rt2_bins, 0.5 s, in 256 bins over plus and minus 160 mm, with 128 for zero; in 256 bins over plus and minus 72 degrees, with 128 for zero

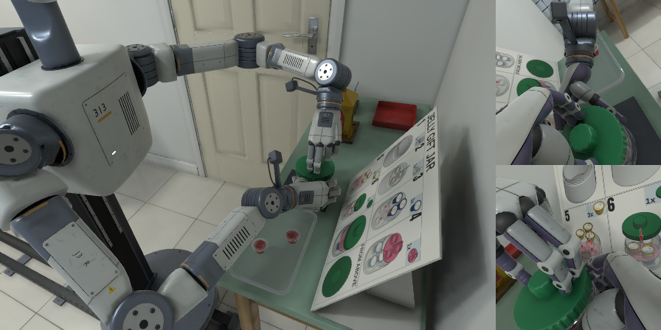R 570 125 48, 3 89 -46, 100 -4 0, 88, tips 15 -8 124, 21 96 125, 4 95 125, -13 90 122, -27 90 109. L 569 142 105, -1 1 -100, 9 100 1, 53, tips 15 -13 124, 23 -81 126, 6 -80 125, -10 -41 64, -22 -40 57. Base. Camera 567 -510 602, -22 76 -61, 97 22 -8

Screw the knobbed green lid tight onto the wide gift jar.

0 128 128 128 128 128 128 59 128 128 128 128 128 128 128 128 128 128 128 128 128 128 128 128 128 128 128 128 205 114 128 128 128 128 128 128 128 128 128 128 129 129 129 129 130 128 128 128
